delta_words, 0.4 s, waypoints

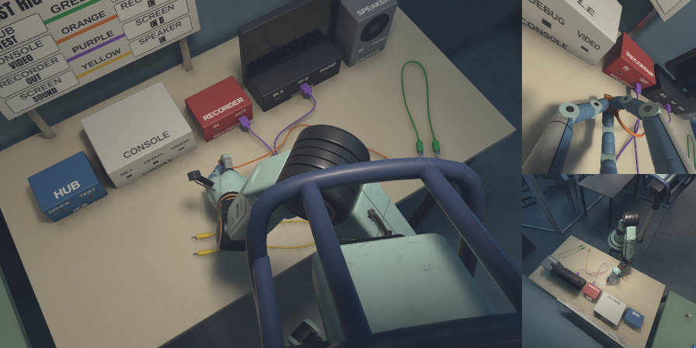R -112 1044 512, -18 54 82, 91 -23 35, 7, tips 0 -9 145, 11 5 145, -11 5 145. Base. Camera 1113, -2 90 43, 100 2 0

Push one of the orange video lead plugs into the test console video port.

R left 77 down 15 away 11 tipaway 17 cw 10 tipleft 9 close 7t500502499i484496491m515497492 B500500500
